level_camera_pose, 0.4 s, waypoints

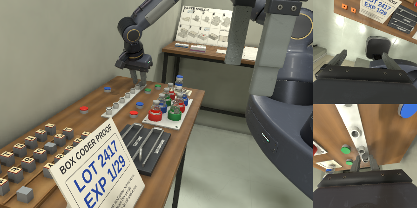R -37 324 996, 18 90 40, -91 0 40, 27. L 108 70 301, 0 100 0, 4 0 100, 110. Camera 353, 3 38 92, 100 -9 0
R491581499518590540409500540027 L527518325500600500504500600110

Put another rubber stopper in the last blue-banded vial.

R491583499
